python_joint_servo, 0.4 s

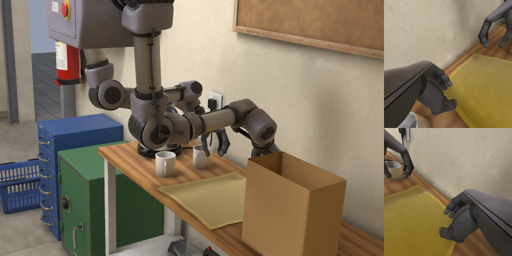R joints 1 -8 95 16 -65 -18, 468 -140 868, -8 23 -97, 95 31 0, 31, tips 15 24 124, 23 70 125, 5 70 125, -13 70 122, -33 71 109. L joints 6 -9 86 24 -67 -25, 475 98 853, -15 -30 -94, -90 44 0, 31, tips 15 -24 124, 23 -70 125, 5 -70 125, -13 -70 122, -33 -71 109. Torso joints 595. Base. Camera -499 -1235 1453, 52 80 -30, 84 -54 4
right.servo_j([0.017, -0.145, 1.657, 0.279, -1.131, -0.321])
right.gripper.move(0.031)
right.move_thumb(0.015, 0.024, 0.124)
right.move_index(0.023, 0.070, 0.125)
right.move_middle(0.005, 0.070, 0.125)
right.move_ring(-0.013, 0.070, 0.122)
right.move_little(-0.033, 0.071, 0.109)
left.servo_j([0.107, -0.154, 1.506, 0.422, -1.169, -0.437])
left.gripper.move(0.031)
left.move_thumb(0.015, -0.024, 0.124)
left.move_index(0.023, -0.070, 0.125)
left.move_middle(0.005, -0.070, 0.125)
left.move_ring(-0.013, -0.070, 0.122)
left.move_little(-0.033, -0.071, 0.109)
torso.move(0.595)
base.move(0.000, 0.000, 0.000)

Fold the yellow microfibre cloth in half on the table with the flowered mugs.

right.servo_j([0.160, -0.124, 1.364, 0.167, -0.918, -0.228])
right.move_index(0.023, 0.070, 0.126)
left.servo_j([0.256, -0.164, 1.213, 0.359, -0.972, -0.420])
left.move_index(0.023, -0.070, 0.126)
